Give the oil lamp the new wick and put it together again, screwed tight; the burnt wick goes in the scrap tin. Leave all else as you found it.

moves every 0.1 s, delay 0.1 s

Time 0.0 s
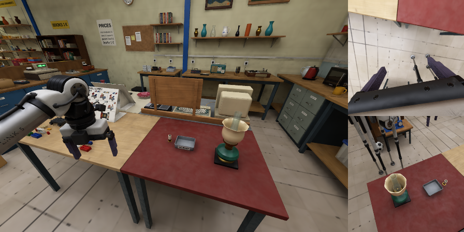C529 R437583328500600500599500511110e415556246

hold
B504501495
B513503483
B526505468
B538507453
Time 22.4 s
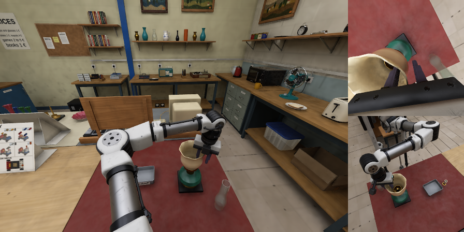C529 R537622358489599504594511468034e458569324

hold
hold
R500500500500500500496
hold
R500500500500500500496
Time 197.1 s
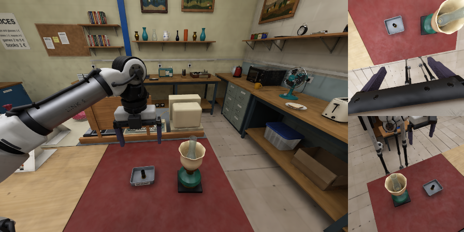C529 R476572332500600500599500512110e422547268

done
